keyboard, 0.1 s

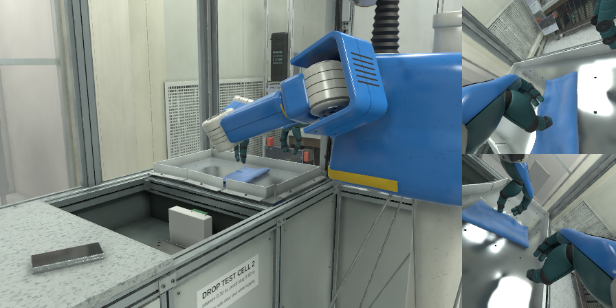R 222 309 1476, -4 100 4, -62 -5 78, 30, tips 15 24 125, 21 69 126, 4 69 126. L 39 340 1471, 3 100 -7, 19 -7 -98, 36, tips 15 -21 124, 21 -72 125, 4 -72 125. Base. Camera 418, 0 21 98, 100 1 0

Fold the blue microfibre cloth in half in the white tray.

R> x1 L> a2 f2 w5 k1 q4
